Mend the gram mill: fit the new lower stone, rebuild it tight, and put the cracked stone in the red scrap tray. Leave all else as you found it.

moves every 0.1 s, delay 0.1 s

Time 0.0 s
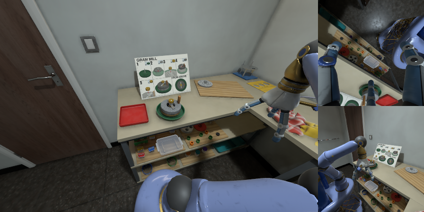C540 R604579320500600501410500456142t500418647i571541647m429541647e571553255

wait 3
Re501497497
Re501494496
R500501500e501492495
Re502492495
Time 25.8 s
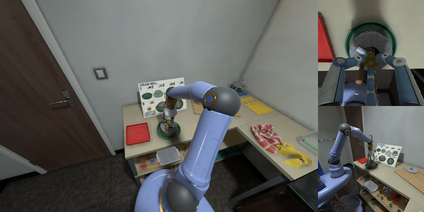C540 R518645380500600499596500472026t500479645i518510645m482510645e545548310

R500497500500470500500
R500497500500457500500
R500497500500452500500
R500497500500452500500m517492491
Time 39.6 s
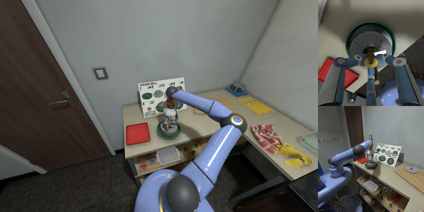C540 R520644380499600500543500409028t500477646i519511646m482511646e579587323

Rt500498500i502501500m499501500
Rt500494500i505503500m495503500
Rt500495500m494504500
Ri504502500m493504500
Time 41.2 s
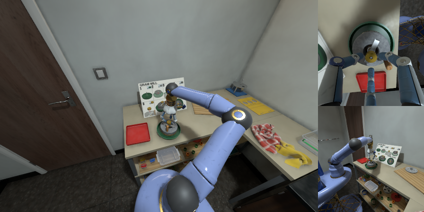C540 R521639378500600500450500413043t500471646i525514646m474515646e573574319

R500500500500551501500
R500499499500551500500
R500499500500550500500
R500500500500550500500
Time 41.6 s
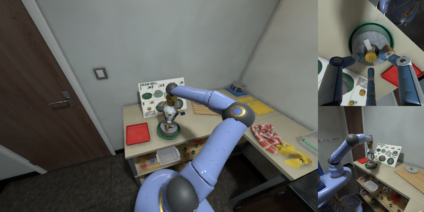C540 R520639377500600501404500473043t500471646i525514646m474515646e569566315

R501500500500551500500
R500499500500551500500
R500499500500550501500
R500499500500551501500
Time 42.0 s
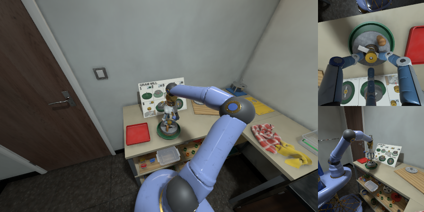C540 R519639376501600501408500539043t500471646i525514646m474515646e562558312

R500499500500550500500
R500500500500551500500
R500500500500550500500
R500500500500551500500
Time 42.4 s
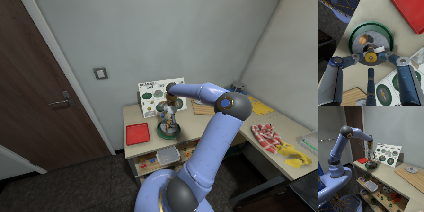C540 R517639376501600500461500592043t500471646i525514646m474515646e555552310

R500499500500550500500
R500499500500550500500
R500499500500551500500
R500500500500551500500
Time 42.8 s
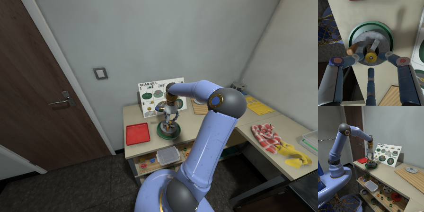C540 R516639378501600499545500589043t500471646i525514646m474515646e547548308

R500500500500550500500
R500500500500550500500e496498498
R500500500501550500500e499499499
R501501500500548500500e501500500
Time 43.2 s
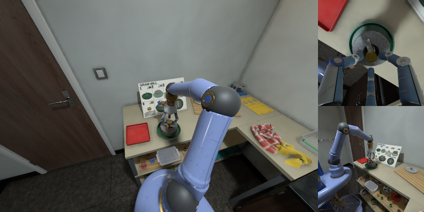C540 R517639380500600499591500541043t500471646i525514646m474515646e543546307

R500505499500537500500
R500510500500523499500
R500512500500512499500e503504505
R500511500500506500500e507505505
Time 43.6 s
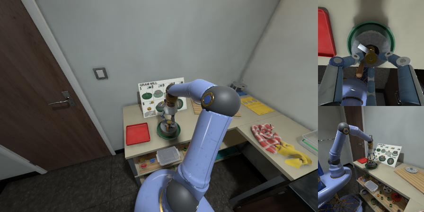C540 R518641380500600499598500481043t500471646i525514646m474515646e542546308

R500506499
R500502499
hold
hold
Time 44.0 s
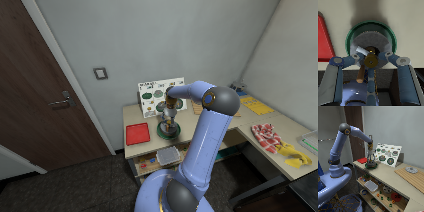C540 R518644380500600499596500472043t500471646i525514646m474515646e544548309

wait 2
Rt500504500i496498500m504498500
Ri492495500m509495500
Rt500504500i496498500
Rt500504500i496498500m504498500
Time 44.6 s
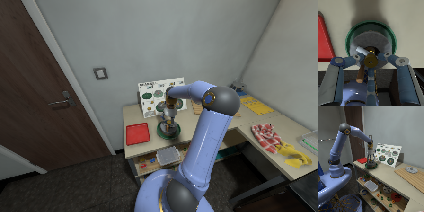C540 R518644380500600499596500472036t500474646i522513646m478513646e544548309

Rt500504500i501500500m502499500
Rt500502500i499500500m500499500
Rt500504498i492496497m507495497
Rt500510496i485491493m514492493
Rt500514493i481489489m519489489
Rt500513494i482489490m518490490
hold
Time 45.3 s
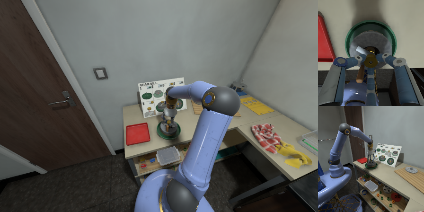C540 R518645380500600499596500472025t500479646i518511646m483509646e544548309

Rm518491491
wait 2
R500497501500493500500
R500496501500484500500
R500496500500471500500
R500497500501458500500
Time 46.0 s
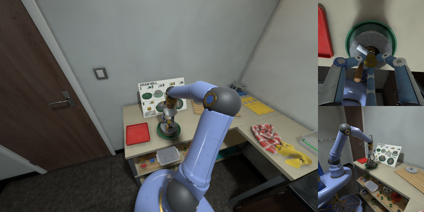C540 R518644380500600499599500489026t500479646i518511646m483509646e545548309

R500497500501452501500
R500497500500451500500
R499497500500452500500
R499497500500451500500
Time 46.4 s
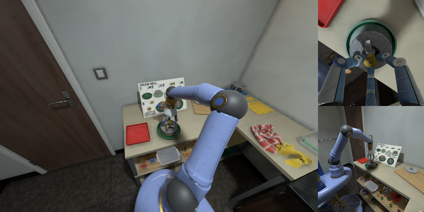C540 R517644379501600500582500557026t500479646i518511646m483509646e552551310

R499497500500451500500
R499497500500451500500i483488490m518492489
R499497499500451500500
R499497499499451500500
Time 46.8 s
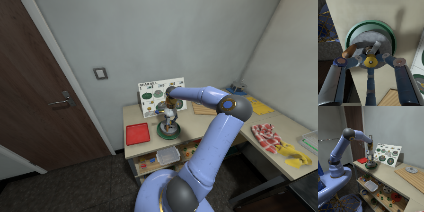C540 R517644378501600500522499597026t500479646i519511646m483509646e560557312

R499497499499451500500
R499497499500451500500
R499497499500452500500
R500497499499451500500
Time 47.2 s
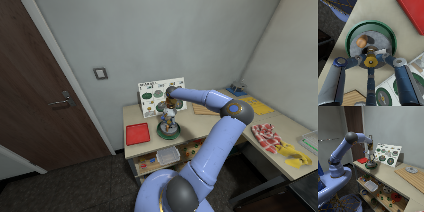C540 R517644376501600501459500591026t500479646i519511646m483510646e567564315

R500497498499451500500
R500497498500451500500
R500497498500452500500
R500497499500452500500
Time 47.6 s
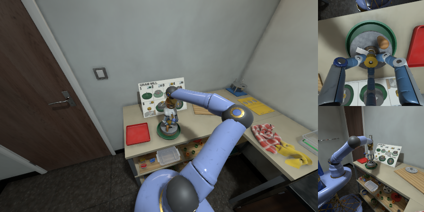C540 R519644376500600501405500531026t500479646i519511646m483510646e572571317

R500497499500451500500e509519507
R501497499500450500500
R501497499500451499500
R501497499500451499500
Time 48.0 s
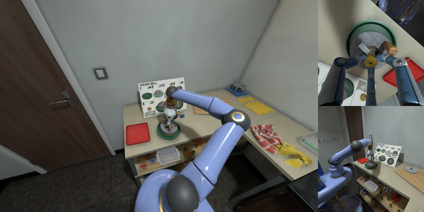C540 R520644377499600500409499458026t500479646i518511646m483510646e576579320

R501497499500451500500i484487490m518491490e506517506
R501497499500451500500e503509503
R501498500500451500500e500501500
R501497500500451500500
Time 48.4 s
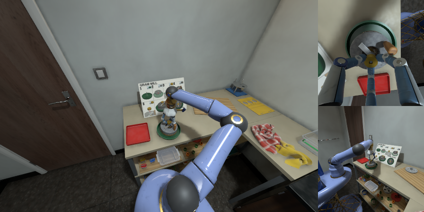C540 R521644378499600500452500412026t500479646i518511646m483510646e578585322

R501497500501451500500e500498499
R501498500501453500500
R501498500500465500500
R501497501500479500500
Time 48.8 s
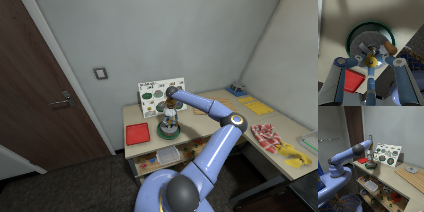C540 R520644380499600500530500405026t500479646i518511646m483510646e578586323

R500497501500490500500
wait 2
Rt500509496i488490493m515494493
Rt500503499i496496498m505498498
Rt500499500i501500500m499500500
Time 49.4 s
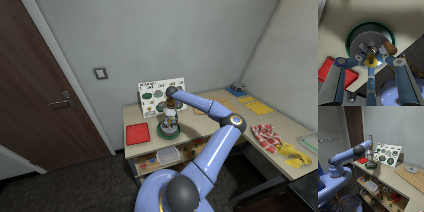C540 R520644380500600499543500410026t500479646i519511646m483510646e578587323

Rt500499500i501500500m499500500
Rt500498500i502500500m499500500
Rt500498499i502501499m499501499
Rt500495500i505502499m495503499
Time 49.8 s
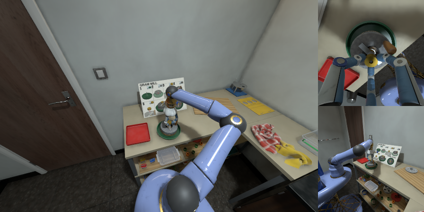C540 R520644380499600500542500409030t500477646i520513647m481511647e578587323

Ri506502500m494504500
Rt500496501i508502501
Ri508502501m497501501
R501500500500501500500i508502501
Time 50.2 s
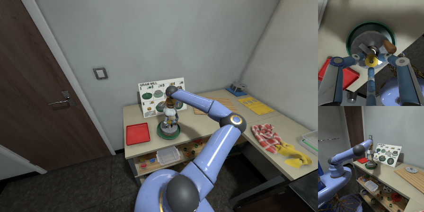C540 R520643380500600500542500409039t500472646i522514646m476515646e578587324

R501496500500507500500t500499500
R501491499500513500500
R500488499500516500500i500499500
R500489500500520500500i497499500
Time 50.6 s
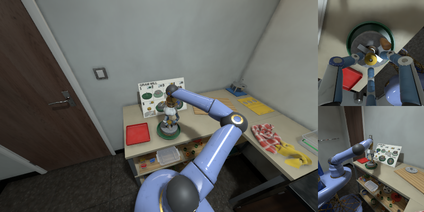C540 R520641380500600500530500405046t500471646i529516646m474515647e578585323

R500494500500532500500
R500498500500544500500i497499500e495486494
R500499500500550500500
R500499500500551500500
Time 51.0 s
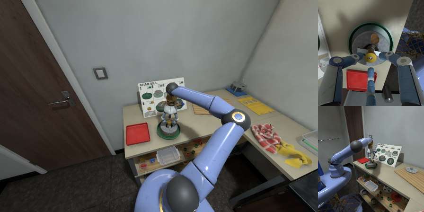C540 R521639379500600500477500403043t500471646i526515646m474515647e576579320

R500500500500551500500
R500500500500550500500
R500499500500550500500e492484493
R500499500500551500500
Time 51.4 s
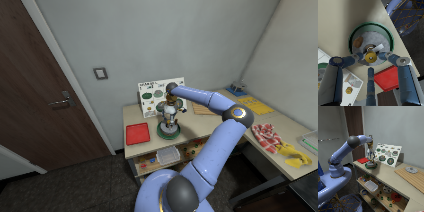C540 R521638377500600500416500446043t500471646i525514646m474515647e572570317

R500500500500551500500
R500500500500551500500
R500499500500550500500
R500499500500550500500
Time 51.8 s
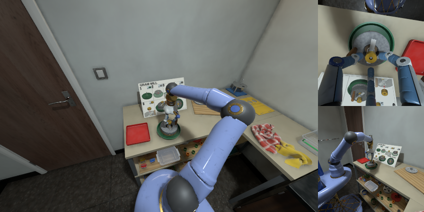C540 R519639376501600500402501521043t500471646i525514646m474515647e566563314

R500499500501551500500
R500500500501550500500
R500500500500551501500
R500499500500550501500
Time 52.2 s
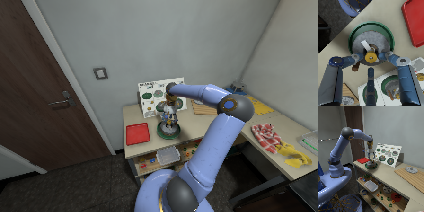C540 R517639376501600500444500583043t500471646i525514646m474515647e559555311

R500499500500550500500
R500500500500550500500
R500500500500551500500
R500499500500551500500
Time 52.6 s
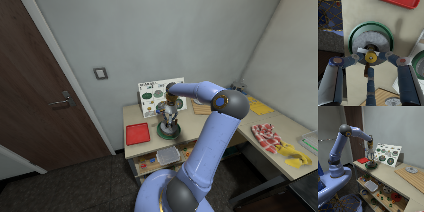C540 R516639377501600500518500598043t500471646i525514646m474515647e552550309

R500499500500550500500
R500500500500550500500
R500499500500551500500
R500499500500550500500e491495497
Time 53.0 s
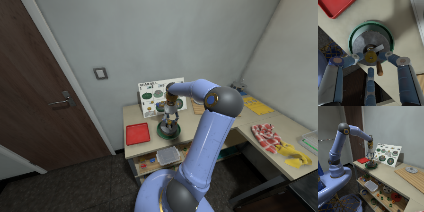C540 R516639379500600499581500558043t500471646i525514646m474515647e545547308

R500500500500551500500e498498499
R500501500500549500500e501500500
R501506499500537500500e503502502
R500511499500523499500e503503503
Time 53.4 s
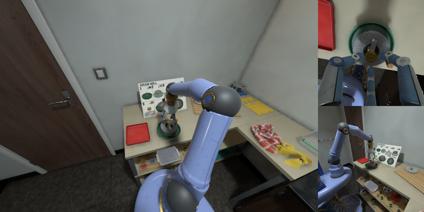C540 R518639380499600499599500489043t500471646i525514646m474515647e543546307

R500513500500512499500
R500511500500505500500
R500506500
R500501500501501500500
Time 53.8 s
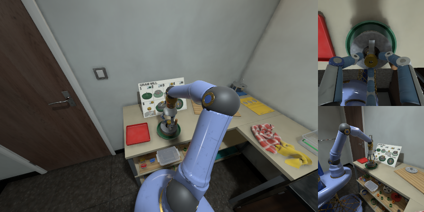C540 R518644380500600499596500473043t500471646i525514646m474515647e544547309

hold
R500500500500500500500
R500500500t500502500i498499500m503499499
Rt500508500i496498500m505497499
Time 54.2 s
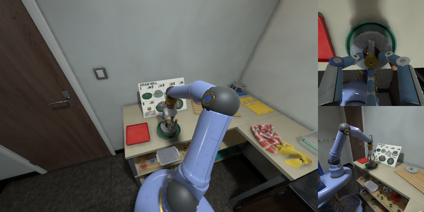C540 R518644380500600500596500472043t500471646i525514646m474515647e544547309

Rt500504500m505498500
Rt500504500i496498500m504498500
Rt500504500i496498500m504498500
Ri496498500m504498500
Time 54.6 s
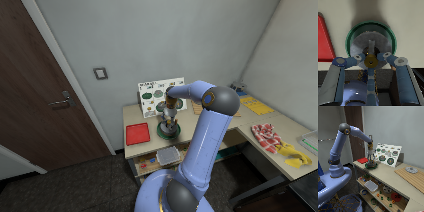C540 R518644380500600500596500472032t500477646i521512646m479512646e544547309

Rt500501499i499499499m502499499
Rt500506497i492495496m508495496
Rt500511494i485492492m515491492
Rt500514494i483490491m517490491
Rm517490491
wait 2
R500497500500493500500
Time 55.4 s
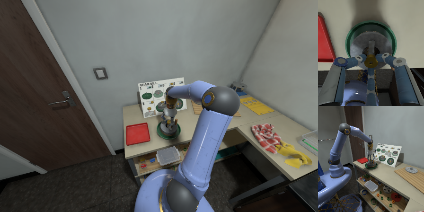C540 R518644380500600499596500472026t500479646i518510645m482511646e544547309

R500496500500484500500
R500496500500470500500
R500496500500458500500
R500496500500452500500
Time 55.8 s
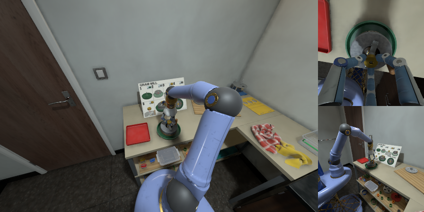C540 R517644380500600499600500505026t500479646i518511645m482510646e546548309

R500497499500451500500
R500497499500452500500e514507502
R500497499500451500500
R500497499500451500500
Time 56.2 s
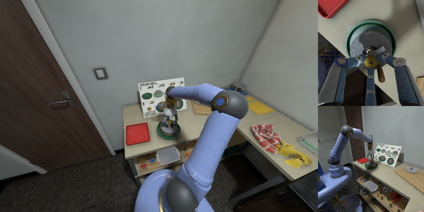C540 R516644379501600500570500571026t500479646i518511646m482510646e553552311

R500497499500451500500
R500497500499451500500
R500497500499452500500
R500497500500452501500
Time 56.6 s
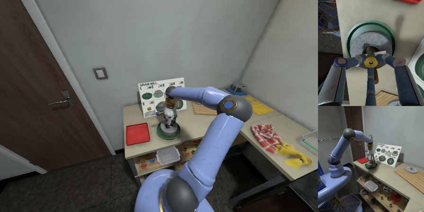C540 R517644377501600500504500600026t500479646i518511646m482510646e561558313

R500497499500451501500
R500497500500450500500
R500497500500451499500
R500497500500452500500i486490492m517490490
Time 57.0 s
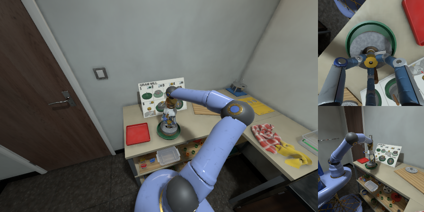C540 R518644376500600501435500576026t500479646i518511646m482510646e568565315

R500497500499452500500
R500497500500451500500
R500498500500451500500e511519506
R500498500500451500500
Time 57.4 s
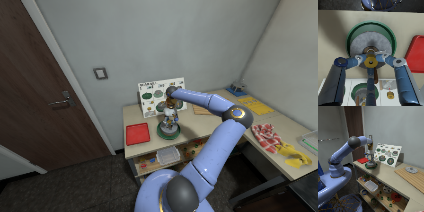C540 R519644376500600501402500522026t500479646i518510646m482510646e573572318

R500497500500452499500
R500497499500451499500
R500500499500451500500e507519507
R500500500500451500500
